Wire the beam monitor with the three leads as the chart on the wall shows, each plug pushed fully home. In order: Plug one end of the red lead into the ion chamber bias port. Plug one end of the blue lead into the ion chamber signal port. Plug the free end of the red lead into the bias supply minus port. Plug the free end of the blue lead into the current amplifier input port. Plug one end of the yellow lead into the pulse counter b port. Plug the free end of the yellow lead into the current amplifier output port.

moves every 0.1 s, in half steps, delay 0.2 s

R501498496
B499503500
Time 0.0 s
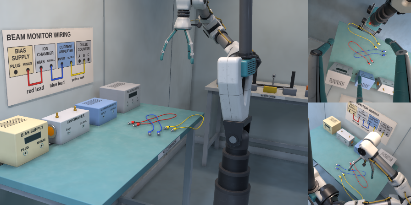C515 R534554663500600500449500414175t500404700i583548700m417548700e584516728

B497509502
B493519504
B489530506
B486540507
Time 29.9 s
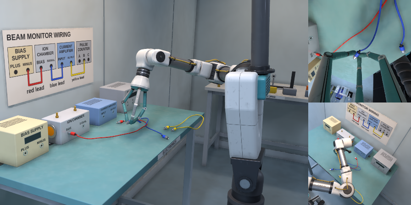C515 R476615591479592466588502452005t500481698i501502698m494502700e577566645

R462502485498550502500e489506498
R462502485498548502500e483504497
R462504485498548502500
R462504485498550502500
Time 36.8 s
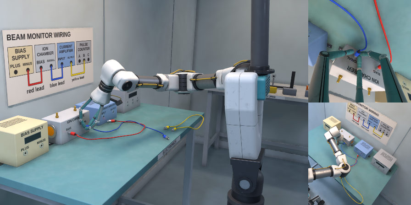C515 R428622594457588518463501407013t500473697i506503699m495502696e536577626

R528440507m503495503
R538446529500494498500t500500501m505492502
R546464558499480496500t500498501m503495500
R551482584499468494500t500497502
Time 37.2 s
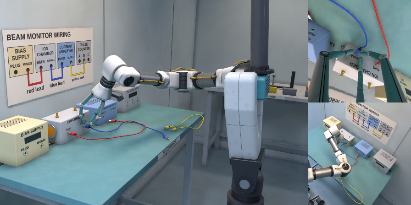C515 R430616594457588518463501407017t500473697i506503699m492508700e537574627

R551494598498458492500m500500498e596480555
R552498600498456492500t500498501e595478549
R552498600500454492500
R554498600500454492500
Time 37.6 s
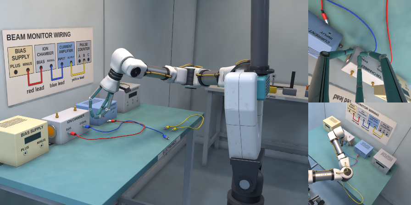C515 R437612605457589512477502403016t500470699i506503699m494503700e548571635

R554498602501454494500
R549504598501456494500
R548516593503458493500
R545530585503462493500
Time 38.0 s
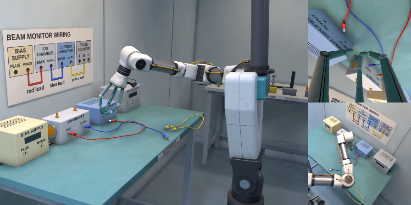C515 R445613621459591501502502400017t500469699i506503699m494503700e562568641

R541540578503468495500
R534538563501476496500
R522524539502486498500
hold
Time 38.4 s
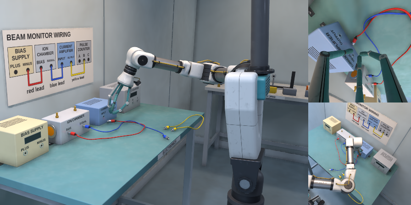C515 R453617635463593493524502403017t500469699i506503699m494503700e571567643

hold
hold
R501498496
R499500496500502500500
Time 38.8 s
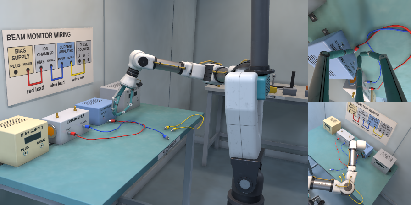C515 R455620640465593491530502405017t500469699i506503699m494503700e573568644

R493508497500510500500
R485518499500520500500
R484526499500526500500
R484532499500528500500
R489532498502522500500e495510497
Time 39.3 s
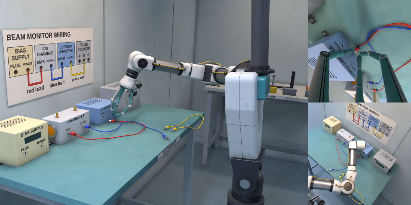C515 R454622641464593493526502403017t500469699i506503699m494503700e572568643

R495532497502516502500
R499526496
R501520496
R499516496
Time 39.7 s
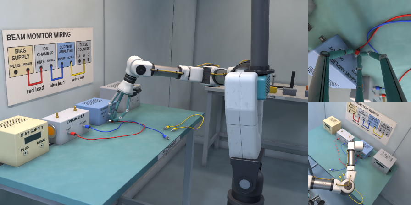C515 R452627641464593498513503401017t500469699i506503699m494503700e571570643

R500514498500500500500
R500510498
Ri502502502
Ri504503504
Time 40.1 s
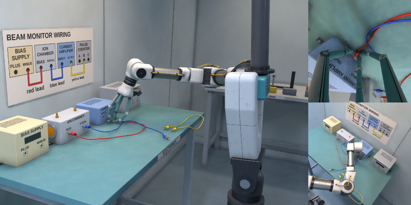C515 R452630641463593499511503401016t500469699i504502698m493503700e571571643

Ri506504505
Rt500498501i507504505
Rt500499500i510505505
Rt500503500i499499501m505499500
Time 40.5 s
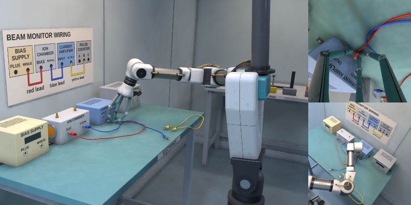C515 R452630641463593499511503401016t500469699i503502699m492503700e571572643

Rt500506500m506498500
Rt500505500
Rt500505500
Rt500506500
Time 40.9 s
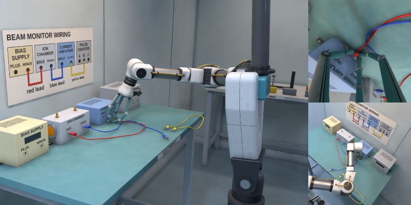C515 R452630641463593499511503401013t500472700i502502699m493503701e571572643

hold
Rt500505500
Rt500507498i493495497m513494494
Rt500518494i479487489m527486486
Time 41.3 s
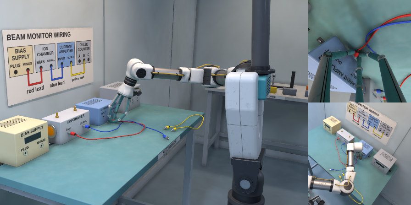C515 R452630641463593499511503401010t500476700i502502699m493503702e571572643

Rt500528490i467480480m539479477
Rt500529489i465480478m541478475
hold
hold
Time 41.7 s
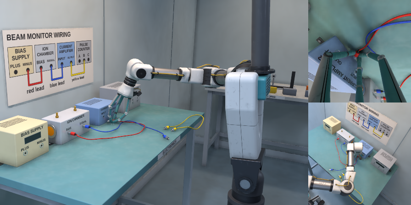C515 R452631641463593499511503401005t500480698i501501698m494502700e571572643

R504504497t500527490
R507502495
R511498494
R513494493
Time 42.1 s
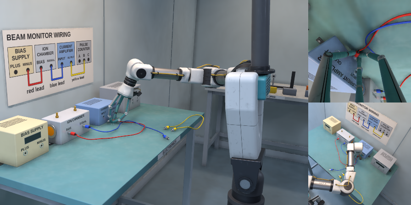C515 R452631641463593499512503401005t500480698i500501698m494502700e571572643

R515488491
R517480491t500523492i471482482m537481479
R518470488t500518495i477485487m531484484
R522460488
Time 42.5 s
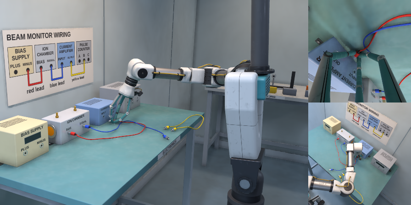C515 R454630640463593498512503401005t500480698i500501698m493501701e572571643

R524454485t500518494
R526450485
R522458488
hold
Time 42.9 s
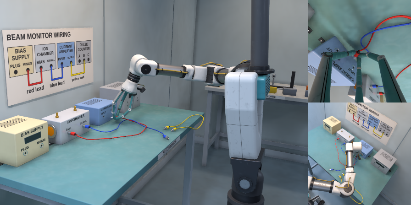C515 R457624639463593499511503401006t500480698i500501698m493501701e575569644

hold
hold
hold
hold
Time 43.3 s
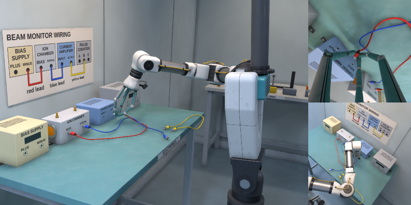C515 R459620638463593499511503401005t500480698i500501698m493501701e577568644

hold
hold
R502496498
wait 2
R499486476500502500500
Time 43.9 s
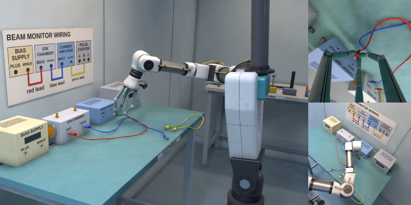C515 R459620638463593498512503401005t500480698i500501698m493501701e577568644

R499474453500506500500
R499460423500510502500
R500452402500512502500
R497450391498514502500
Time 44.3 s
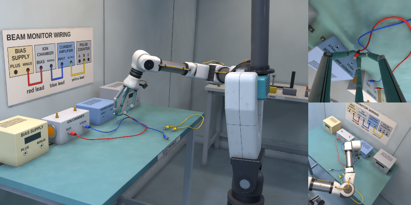C515 R459619636463593499510503401005t500480698i500501698m493501701e576568644

R492454383498516502500e460490493
R484462383498516502500
R475472381500516502500
R465484380498514502500
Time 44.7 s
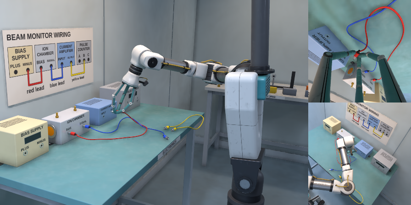C515 R459612620462592501503502400005t500480698i500501698m493501701e572567644

R457492382498514502500
R455496384498514502500
R456498386498516502500
R456502386501516504500
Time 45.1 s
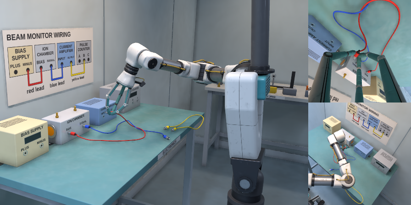C515 R454609601461592504494502400005t500480698i500501698m493501701e559567640

R454504387501516504500
R453504385501516504500e407504442
R454502387501516504500
R453500385501514504500
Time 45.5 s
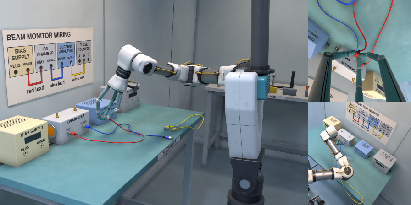C515 R447609583460591508485502401005t500480698i500501698m493501701e543569632

R453502385501514504500
R451504385499514504500
R451508385500516502500
R449510385501516504500
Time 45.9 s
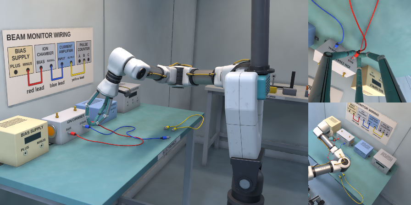C515 R439609565459591511477502403005t500480698i500501698m493501701e528569621

R449514385501516504500
R448522388501514504500
R447528392499514504500
R440534402501512504500
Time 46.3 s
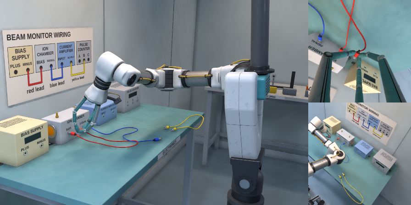C515 R431611548459590515468502405005t500480698i500501698m493501701e514570605

R437536414e454504409
R435534445500504502500e468502431
R437530478e479498453
R440522503t500522493i473484484m535483481
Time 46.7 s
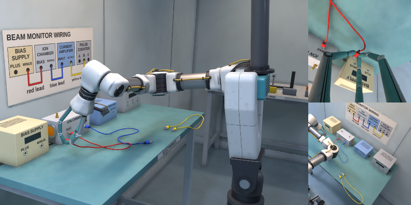C515 R423616533460590518462501408005t500480698i500501698m493501701e505571588

R446518515t500518494i476486487m531485484
R454510517
R464504515
hold
